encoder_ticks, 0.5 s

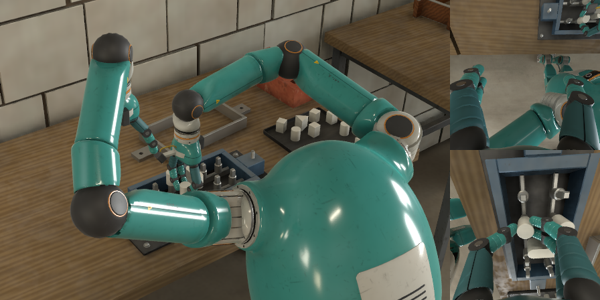R joints 130 21 -81 93 -77 83 -85, 375 142 934, 3 2 -100, 100 6 3, 18, tips 0 -20 145, 12 15 147, -12 16 146. L joints 79 131 -11 115 -37 115 -53, 244 365 1184, 0 0 -100, 0 -100 0, 126, tips 0 75 145, 12 -74 147, -12 -74 147. Torso joints 402. Base. Camera -869 859 2059, 68 -45 -58, -54 -84 2
3527,2282,1130,3101,1171,2987,1087,18,0,-20,145,12,15,147,-12,16,146,2949,3543,1925,3353,1627,3359,1440,126,0,75,145,12,-74,147,-12,-74,147,402,0,0,2048

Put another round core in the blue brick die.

3526,2282,1129,3101,1171,2987,1087,42,0,-31,145,12,30,147,-12,29,146,2949,3543,1925,3353,1627,3359,1440,126,0,75,145,12,-74,147,-12,-74,147,402,0,0,2048
